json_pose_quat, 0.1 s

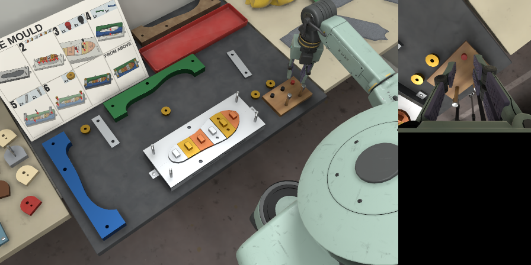R 567 -412 72, 0 0 -100, -70 -71 0, 30. Base. Camera 143 312 1038, 39 -31 -87, -60 -80 2
{"arm": {"position": [0.567, -0.412, 0.072], "rotation": [0.000, -0.925, 0.381, 0.000], "gripper": 0.030}, "base": [0.000, 0.000, 0.000]}

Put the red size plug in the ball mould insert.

{"arm": {"position": [0.567, -0.411, 0.055]}}
